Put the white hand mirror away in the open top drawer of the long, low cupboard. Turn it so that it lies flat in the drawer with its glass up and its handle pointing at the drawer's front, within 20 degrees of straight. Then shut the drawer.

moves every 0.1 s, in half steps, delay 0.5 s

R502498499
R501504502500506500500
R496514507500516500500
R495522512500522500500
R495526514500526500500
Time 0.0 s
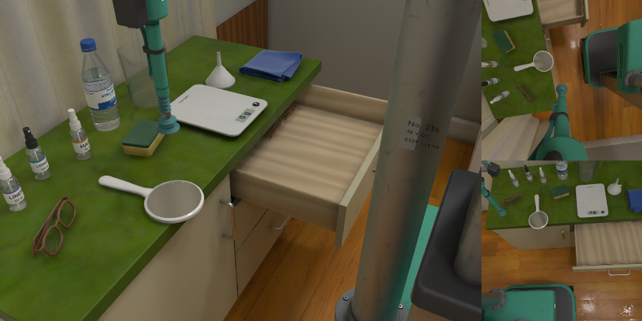C537 R469586390501600500586499449040e554487353

R494528516501528502500
R493532520501530502500
R492536525500532500500
R489536530500532500500
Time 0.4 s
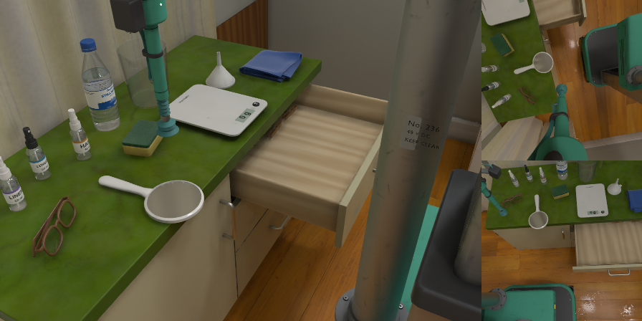C537 R468588391501600500582499443040e553487353

R488538532501534502500
R486540535502538501500
R487542537502538501500
R484544540501538502500
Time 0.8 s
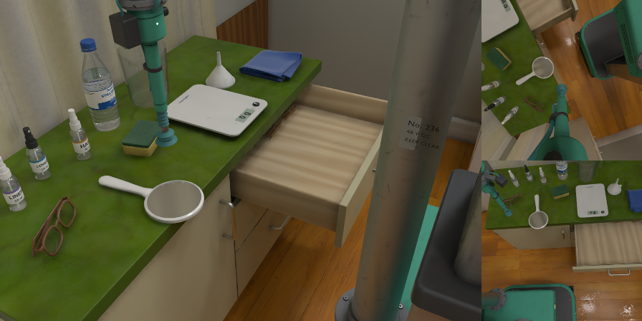C537 R466595395501600499567499426040e550489356

R486546541501538502500
R486546541502536499500
R485544537502534501500
R485544535501532502500
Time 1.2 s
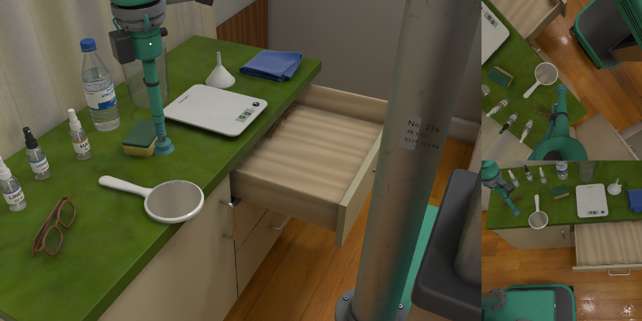C537 R463605402501600499545499411040e543493360

R488540532501530502500
R492538525502528501500
R495536520502526501500
R495536520501526502500
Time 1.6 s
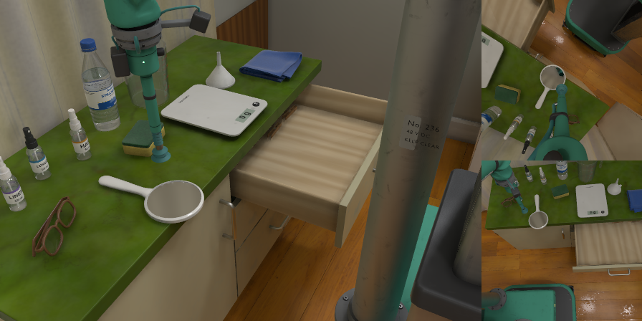C537 R459615411501600499518499402040e536499367

R496538518500524500500
R497536511500522500500
R498534507502518501500
R499532502502512501500
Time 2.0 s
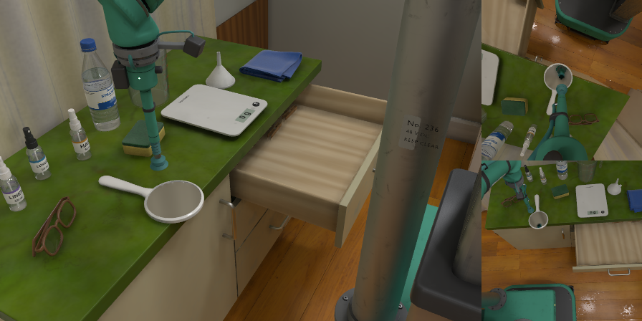C537 R457624418500600499495499400040e531505372

R500530500501506502500
R501528502
R501522504
R502520501
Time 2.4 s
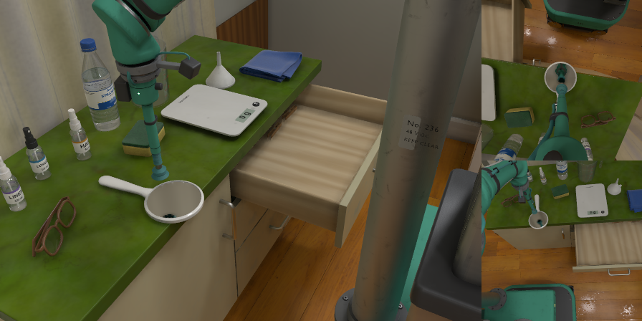C537 R455633421501600499478499403040e527511376

R502514499
hold
hold
hold
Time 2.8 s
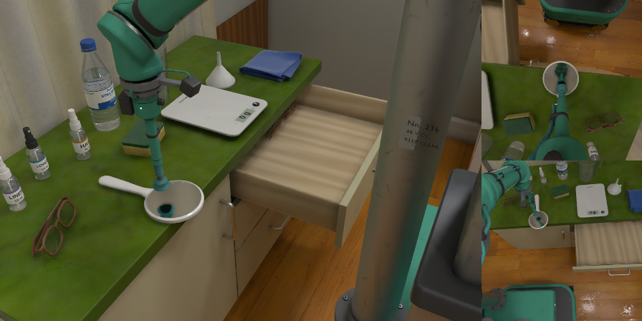C537 R455640422500600499474499404040e525514377

hold
hold
R502496499
hold
hold
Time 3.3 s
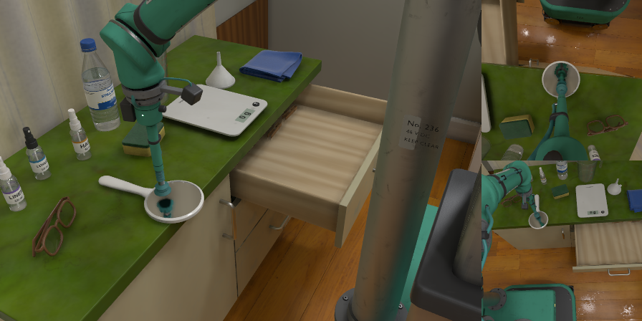C537 R455643422500600499474499404040e525515378

R502498499500500500460
R502500499
R500506500
R500508500
R499508498
R499508498
R502510499
